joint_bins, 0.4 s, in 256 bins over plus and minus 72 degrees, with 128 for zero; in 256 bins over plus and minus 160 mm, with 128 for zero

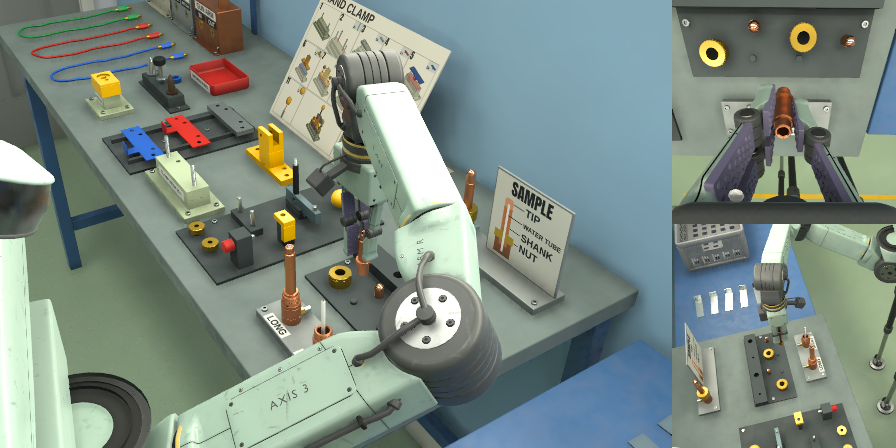R joints 16 114 -74 93 -65 103 -108, 618 288 1016, 1 0 -100, 21 -98 0, 14. Torso joints 590. Base. Camera 283 -483 1633, 29 77 -57, 94 -35 1

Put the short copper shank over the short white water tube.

141 130 140 145 137 130 137 1 128 128 128 128
